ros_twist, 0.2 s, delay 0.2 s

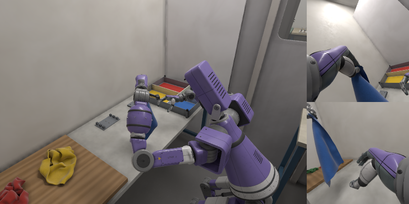R 528 -102 1005, 10 84 -53, 92 12 36, 67, tips 15 6 124, 21 88 125, 4 88 125, -13 88 122. L 541 89 1266, 51 -60 -62, -40 48 -78, 0, tips 12 -47 120, 17 -58 125, 4 -58 125, -12 -53 122. Base. Camera -108 857 1760, 52 -68 -52, -80 -59 -2

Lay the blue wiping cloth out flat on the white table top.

right_twist: {linear: {x: -0.001, y: 0.009, z: 0.004}, angular: {x: 0.13, y: 0.14, z: 0.08}}
right_gripper: {position: 0.065}
right_thumb: {thumb_x: 0.000, thumb_y: 0.000, thumb_z: 0.000}
right_index: {index_x: 0.000, index_y: -0.006, index_z: 0.000}
right_middle: {middle_x: 0.000, middle_y: -0.005, middle_z: 0.000}
right_ring: {ring_x: 0.000, ring_y: 0.000, ring_z: 0.000}
left_twist: {linear: {x: -0.023, y: -0.002, z: -0.003}, angular: {x: 0.00, y: -0.01, z: -0.60}}
left_gripper: {position: 0.000}
left_thumb: {thumb_x: 0.000, thumb_y: 0.000, thumb_z: 0.000}
left_index: {index_x: 0.000, index_y: 0.000, index_z: 0.000}
left_middle: {middle_x: 0.000, middle_y: 0.000, middle_z: 0.000}
left_ring: {ring_x: 0.000, ring_y: 0.000, ring_z: 0.000}
cmd_vel: {linear: {x: 0.000, y: 0.000}, angular: {z: 0.00}}
